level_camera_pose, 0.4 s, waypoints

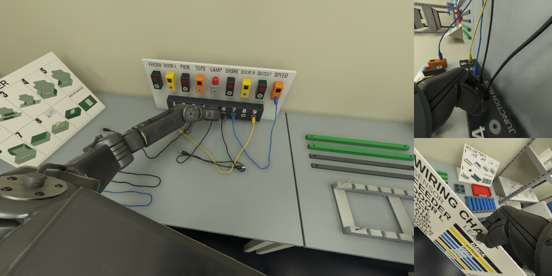R 758 260 -138, -16 98 -10, 80 19 56, 0, tips 12 33 104, 17 43 105, 3 43 104, -11 41 102, -23 41 92. L 28 625 571, 10 68 73, -99 0 14, 9, tips 11 -24 104, 13 -53 105, 6 -38 53, -8 -36 47, -19 -35 43. Base. Head 23 54. Camera 1532, 0 81 58, 100 0 0
R690565215484598490580519556000t500500500i500500500m500500500r500500500l500500500 L507656393510568573401500514009t500500500i500500500m500500500r500500500l500500500 B500500500 E500500

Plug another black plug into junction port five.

R690565215484598489580519556000t501530482i499477486m501495497r502495498 L505651390508568573401500512013t501503501i499496500m500503507r500501505l500501505
